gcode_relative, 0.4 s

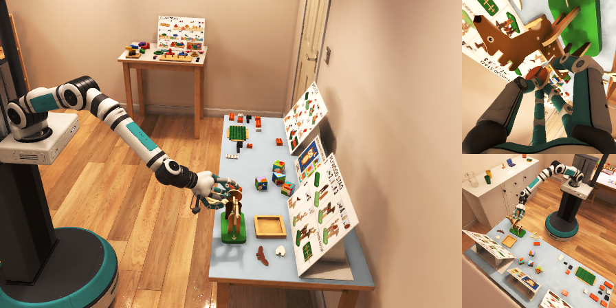R 868 -225 178, 80 29 -52, -28 96 10, 7, tips 0 -7 146, 48 -16 146, 7 12 150, -7 12 151, -48 -16 146. Base. Camera 869 -1363 1048, 0 85 -52, 100 3 5

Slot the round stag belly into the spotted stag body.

G91 G1 X2.4 Y-0.7 Z-7.1 A0.3 B0.5 C-0.6 S0.0
